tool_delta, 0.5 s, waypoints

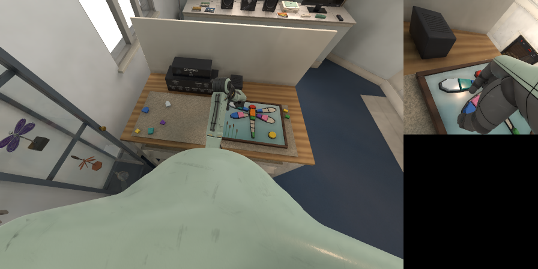R 195 664 553, 1 100 0, 90 -1 44, 30, tips 19 22 148, 20 90 150, 8 54 88, -13 49 79. Camera 747, 0 88 47, 100 0 0

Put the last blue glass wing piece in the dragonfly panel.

R579357499501500422501t500500500i500499500m500500501r500500500
